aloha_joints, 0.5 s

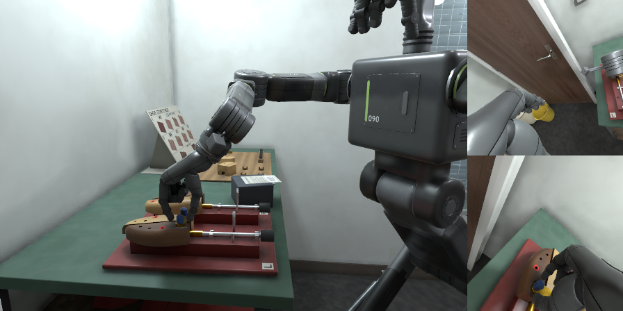R joints 92 6 -103 69 57 -80 96, 608 -23 103, 0 -1 -100, 90 -45 1, 14, tips 15 27 125, 15 67 126, 6 44 71, -10 42 62, -22 40 57. L joints 134 56 -80 117 98 -104 67, 358 225 444, 0 0 -100, -100 -10 0, 96, tips 15 12 123, 21 -106 124, 4 -106 125, -13 -107 122, -28 -104 102. Torso joints 302. Base. Camera 736 569 361, -38 -90 -22, -92 39 0
[2.343, 0.975, -1.403, 2.050, 1.707, -1.815, 1.171, 1.00, 0.015, 0.012, 0.123, 0.021, -0.106, 0.124, 0.004, -0.106, 0.125, -0.013, -0.107, 0.122, -0.028, -0.104, 0.102, 1.611, 0.110, -1.802, 1.196, 0.995, -1.390, 1.670, 0.14, 0.015, 0.027, 0.125, 0.015, 0.067, 0.126, 0.006, 0.044, 0.071, -0.010, 0.042, 0.062, -0.022, 0.040, 0.057, 0.302, 0.000, 0.000, 0.000]

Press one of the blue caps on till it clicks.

[2.343, 0.974, -1.403, 2.051, 1.708, -1.815, 1.172, 1.00, 0.015, 0.012, 0.123, 0.021, -0.106, 0.124, 0.004, -0.106, 0.125, -0.013, -0.107, 0.122, -0.028, -0.104, 0.102, 1.634, 0.119, -1.780, 1.207, 1.012, -1.411, 1.652, 0.14, 0.016, 0.027, 0.125, 0.014, 0.066, 0.126, 0.006, 0.044, 0.073, -0.010, 0.042, 0.064, -0.022, 0.040, 0.059, 0.302, 0.000, 0.000, 0.000]
